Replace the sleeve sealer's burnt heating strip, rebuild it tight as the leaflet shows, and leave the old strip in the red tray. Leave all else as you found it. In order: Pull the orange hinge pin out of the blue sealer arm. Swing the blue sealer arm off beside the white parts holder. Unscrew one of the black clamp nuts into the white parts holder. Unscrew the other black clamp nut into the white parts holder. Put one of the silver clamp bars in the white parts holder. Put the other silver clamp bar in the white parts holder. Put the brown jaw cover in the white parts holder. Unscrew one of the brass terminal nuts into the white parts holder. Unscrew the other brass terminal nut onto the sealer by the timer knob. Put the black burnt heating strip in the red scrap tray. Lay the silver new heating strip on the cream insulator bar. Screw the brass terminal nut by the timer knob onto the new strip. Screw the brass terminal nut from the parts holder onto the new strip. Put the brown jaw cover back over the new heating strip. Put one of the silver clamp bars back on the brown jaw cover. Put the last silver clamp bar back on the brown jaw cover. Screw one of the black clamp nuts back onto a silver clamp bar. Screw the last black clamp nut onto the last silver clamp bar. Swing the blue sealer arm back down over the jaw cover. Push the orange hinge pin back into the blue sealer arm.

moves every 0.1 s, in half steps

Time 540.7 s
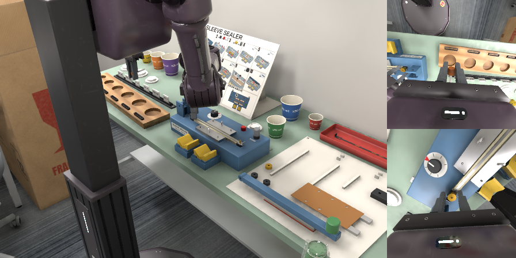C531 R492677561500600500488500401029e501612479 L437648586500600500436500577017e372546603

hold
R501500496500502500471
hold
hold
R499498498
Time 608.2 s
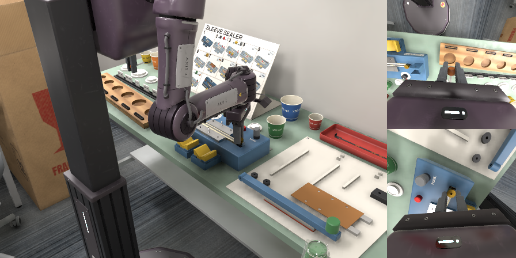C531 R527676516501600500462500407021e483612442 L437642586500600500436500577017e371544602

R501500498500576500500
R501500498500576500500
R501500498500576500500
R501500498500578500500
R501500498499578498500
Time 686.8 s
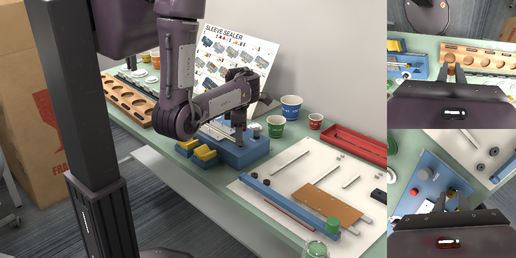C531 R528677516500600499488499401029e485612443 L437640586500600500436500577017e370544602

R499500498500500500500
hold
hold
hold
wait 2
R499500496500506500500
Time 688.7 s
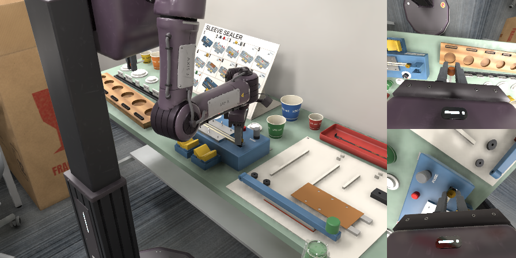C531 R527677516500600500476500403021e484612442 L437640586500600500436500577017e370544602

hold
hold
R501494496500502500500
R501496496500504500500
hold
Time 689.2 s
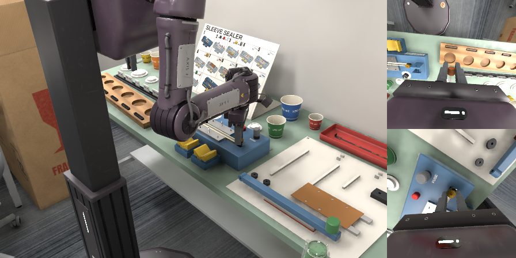C531 R527677516500600500474500403021e484612443 L437640586500600500436500577017e370543602

hold
R499500498500500500500 L501494496
hold
hold
hold
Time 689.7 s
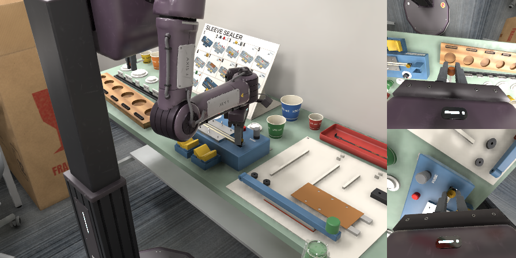C531 R527677516500600500474500404021e484612443 L437639586500600500436500577017e370543602

L499492498
L499492498
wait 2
R499500498500500500514
R499500498500500500508
hold
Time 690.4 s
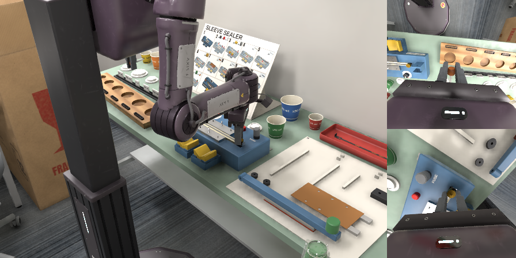C531 R527677516500600500474500403022e484612443 L437638586500600500436500577017e370543602

hold
hold
hold
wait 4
R499494498
R499490498500502500500
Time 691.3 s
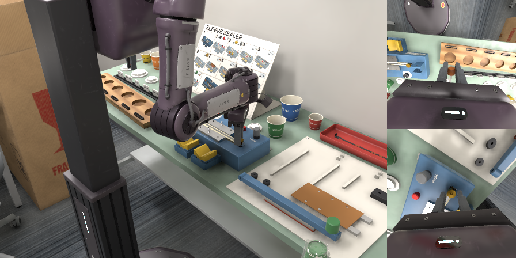C531 R527677516500600500474500403029e484612443 L437638586500600500436500577017e370543602

R499492496
hold
hold
R501500498
R501496498
R501488498
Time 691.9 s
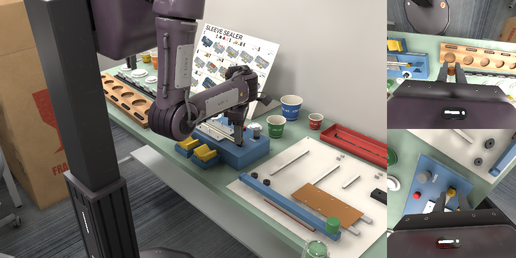C531 R527676516500600499473500404029e483612444 L437638586500600500436500577017e370543602

R501480496
R501472496500502500500
R508470491500514500505
R525474480500532500500
R540484465500548500510
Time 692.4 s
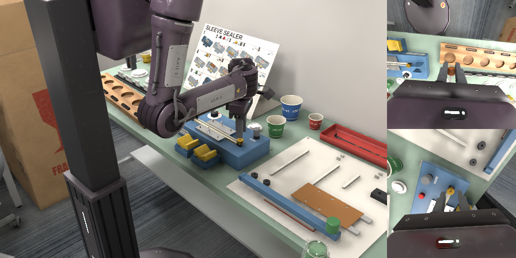C531 R530669514500600500461500408029e476612448 L437638586500600500436500577017e370543602

R550494451500562500500
R557500445499570498515
R559502447499572498500
R558500449501572498506
R558498449501572498500
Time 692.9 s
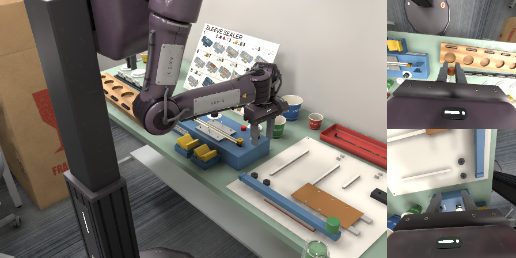C531 R544669502500600500417500444049e473611452 L437638586500600500436500577017e370543602

R557498447500572500505
R557498447500572500500
R559500447499572498506
R559500447499572498500
R557500445499574498506
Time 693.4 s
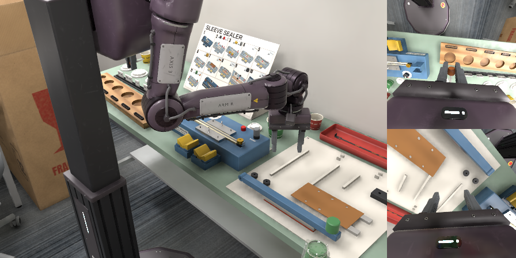C531 R562669487500600500402500518061e477613458 L437638586500600500436500577017e370543602

R555504446500578500500
R552508444500580500506
R552508444499580498500
R552508444499582498506
R553508442499582498500
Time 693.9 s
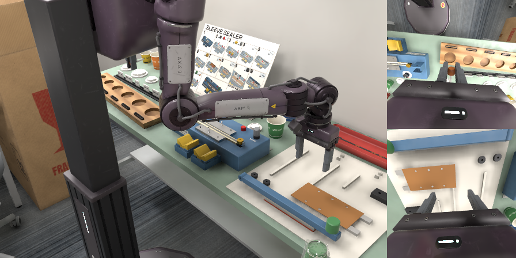C531 R576671472500600500442500582079e487614460 L437638586500600500436500577017e370543602

R552508443500582500506
R550508443500582500500
R548508444499582498506
R548508444498582499500
R541512442500582500500
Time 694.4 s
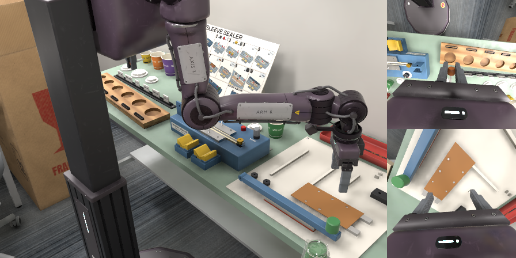C531 R590673456500600499518501598091e500614460 L437638586500600500436500577017e370543602

R529520437500582500500
R517524438499576498500
R506524444499562498500
R500524458500544500505
R498526480500524500500
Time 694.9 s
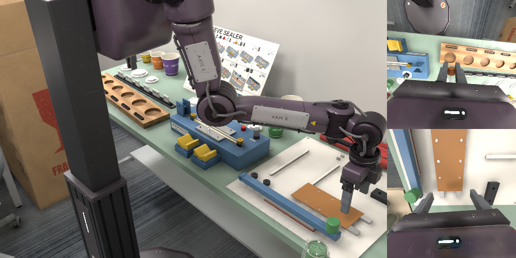C531 R595679442500600500572500570091e509613461 L437638586500600500436500577017e370543602

R498524492498510499500
R497518497
R500510500500500500497
R500504500
hold
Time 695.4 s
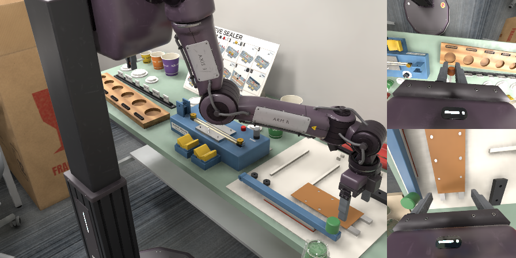C531 R595684441500600499577501564095e510612462 L437638586500600500436500577017e370543602

hold
hold
hold
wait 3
R498502499
R498504499
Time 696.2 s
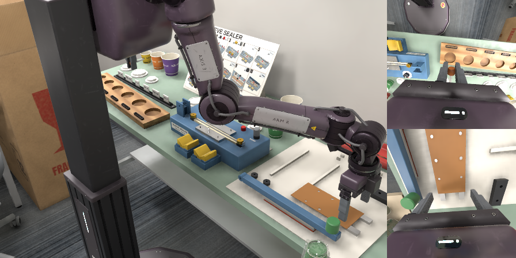C531 R595685441500600499577501564093e510612462 L437638586500600500436500577017e370543602

hold
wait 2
R498500501
R498504499
R498508499
R498510501
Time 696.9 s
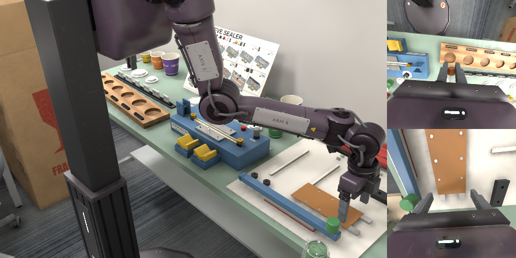C531 R595686441500600499577501564093e510612462 L437638586500600500436500577017e370543602

R498510501
R499510498
R499510498
R498510499
R498512499
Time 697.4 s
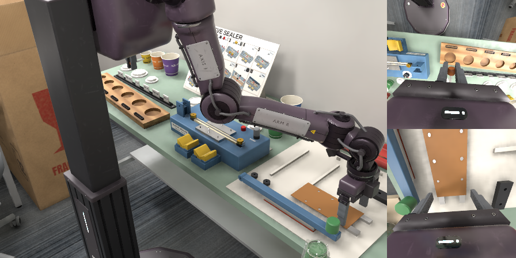C531 R595689441500600499577501564093e511612463 L437638586500600500436500577017e370543602

R498510499
R499508498
R498510501
R498510501
R498510499
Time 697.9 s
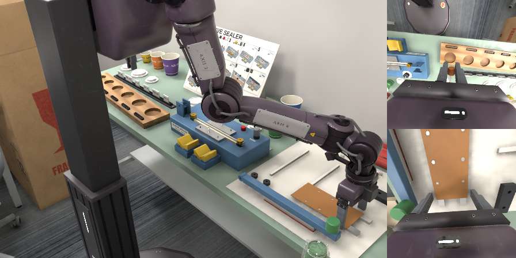C531 R594692441500600499577501564093e512612463 L437638586500600500436500577017e370543602

R499506498
R499504498
hold
hold
R499498498500500500460
R498498499500500500460
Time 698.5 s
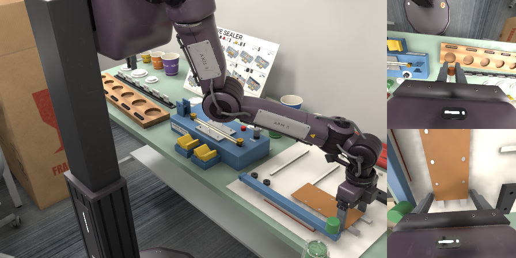C531 R594694441500600499577501564093e512612463 L437638586500600500436500577017e370543602

R498500499500500500460
R498500499
R499498498500500500460
R499498498500500500490
R499500498500500500490
R498500499500500500490
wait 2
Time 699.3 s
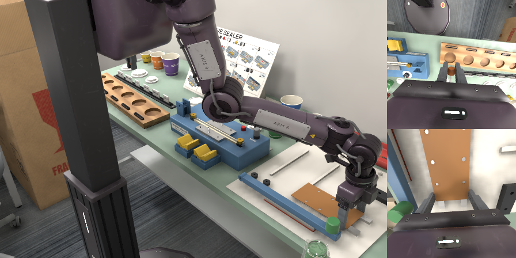C531 R594694441499600499577501564081e512612463 L437638586500600500436500577017e370543602

R500498500
hold
hold
R498492499
R498484499
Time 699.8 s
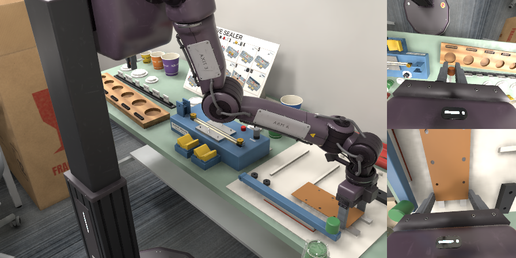C531 R594692441500600499577501564081e512612463 L437638586500600500436500577017e370543602

R498476499
R499468498
R498458501
R495452504
R489446512
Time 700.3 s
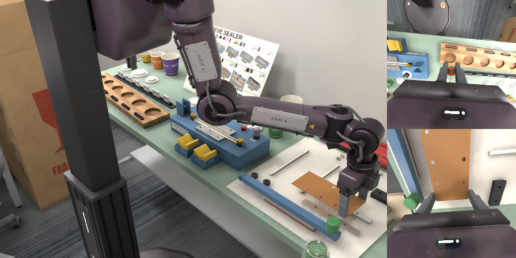C531 R594682442500600499577501564081e509613462 L437638586500600500436500577017e370543602

R484444522
R476448532
R472454538
R465466542
R461476545
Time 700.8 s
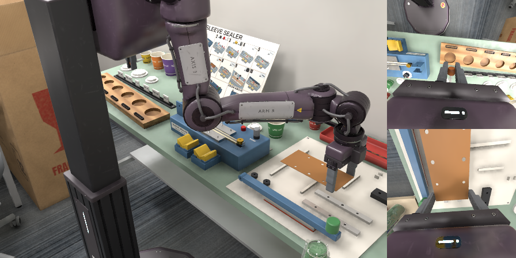C531 R586670452500600499577501564081e499614458 L437638586500600500436500577017e370543602

R458486546
R456496547
R456500547
R456500547
R453502546
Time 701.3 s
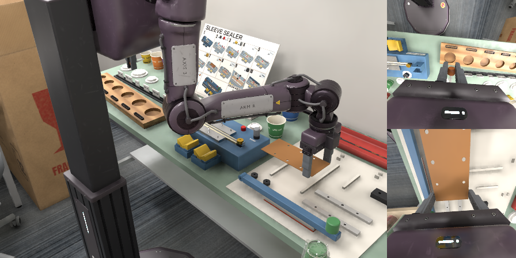C531 R574669465500600499577501564081e489614455 L437638586500600500436500577017e370543602

R455502545
R455502545
R455500545
R455500545
R455498545
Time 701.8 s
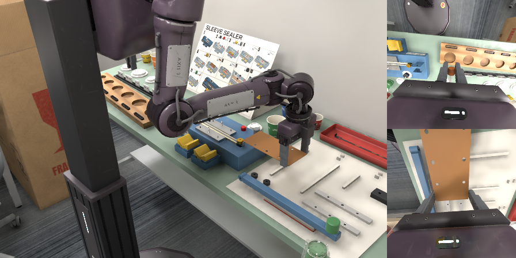C531 R562669479500600499577501564081e481613450 L437638586500600500436500577017e370543602

R457500544
R457500544
R458500546
R456498549
R456498549
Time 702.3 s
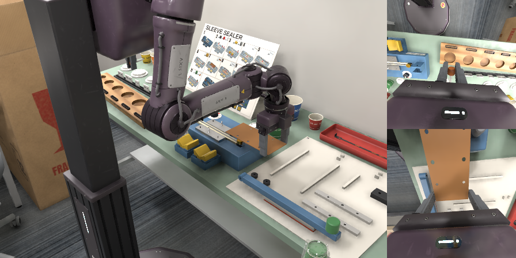C531 R550669492500600499577501564081e479611444 L437638586500600500436500577017e370543602

R456498547
R458498546
R456498547
R456498547
R455498545
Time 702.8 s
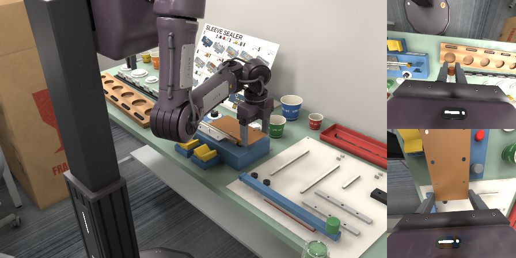C531 R537668506500600499577501564081e484611440 L437638586500600500436500577017e370543602

R455498545
R458498546
R458498546
R457498544
R462500539
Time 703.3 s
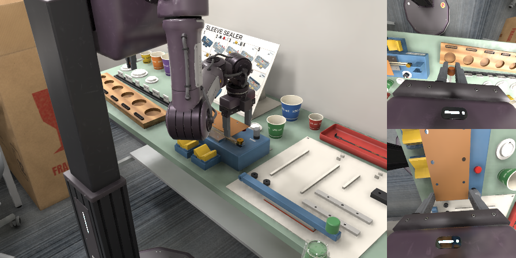C531 R525668519500600498577501564081e492612441 L437638586500600500436500577017e370543602

R468502531
R479508521
R488516510
R495516504502498499500
R499512498
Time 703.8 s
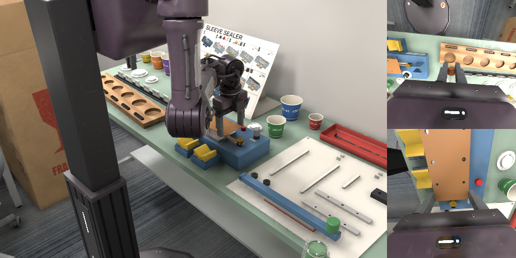C531 R521672523500600499576501565081e491613445 L437638586500600500436500577017e370543602

R501506498
hold
R499500496
hold
hold
hold
R501498498
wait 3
R501500498
